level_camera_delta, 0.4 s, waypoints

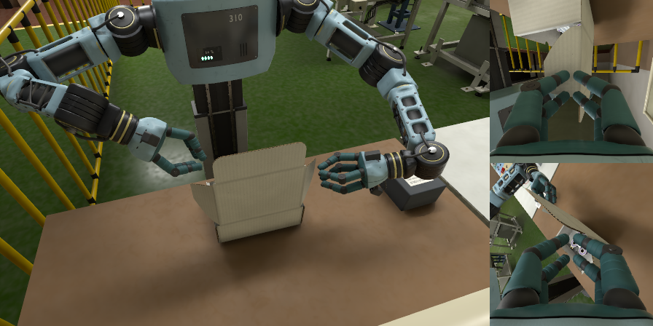R -116 409 426, 77 63 7, -41 58 -70, 4, tips 18 -10 131, 19 10 131, -19 10 131, -19 -10 131. L 179 511 468, -96 28 9, -11 -5 -99, 4, tips 18 10 131, 19 -10 131, -19 -10 131, -19 10 131. Base. Camera 696, -2 70 71, 100 3 0

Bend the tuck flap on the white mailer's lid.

R506497478570523475501t500500500i500501500m500500500r500500500 L499501501500500500501t500500500i500499500m500500500r500500500 B500500500
